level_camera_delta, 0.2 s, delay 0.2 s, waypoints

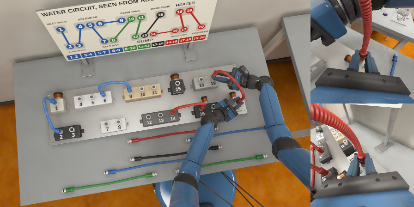R 300 1229 401, -85 43 31, 34 0 94, 20. L 409 1257 278, 75 43 51, 56 0 -83, 20. Base. Camera 1361, 0 98 21, 100 0 0

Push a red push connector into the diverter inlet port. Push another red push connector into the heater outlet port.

R499520500500500500480 L501520500500501501480 B500500500
